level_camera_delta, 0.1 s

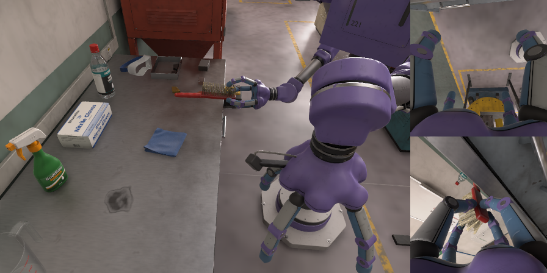R 119 669 1019, -100 2 -5, 5 0 -100, 30, tips 0 -19 179, 17 -1 178, 2 30 181, -57 0 179. L 199 450 263, 7 100 -5, -58 8 81, 195, tips 0 110 179, 110 0 179, 0 -110 179, -110 0 179. Camera 702, 1 67 74, 100 -1 0

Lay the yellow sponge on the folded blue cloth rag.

R499494500500499501485t500514493i483499491m496476489r521501495 L500500500
